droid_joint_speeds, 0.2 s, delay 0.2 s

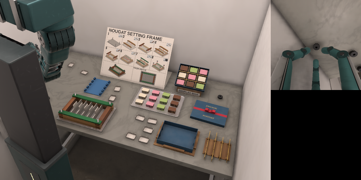R joints -71 32 62 -19 -56 -147, 281 515 67, -1 7 -100, -71 -70 -4, 38, tips 0 -27 153, 24 14 152, -24 14 152. Torso joints 796. Base. Camera -445 -698 1012, 63 45 -63, 57 -82 0

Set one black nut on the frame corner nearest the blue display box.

[-0.01, 0.09, -0.49, -0.13, 0.37, 0.20, 0.74, 0.000, 0.000, 0.000, 0.000, 0.000, 0.000, 0.000, 0.000, 0.000, 0.000, 0.000, 0.000, 0.00]
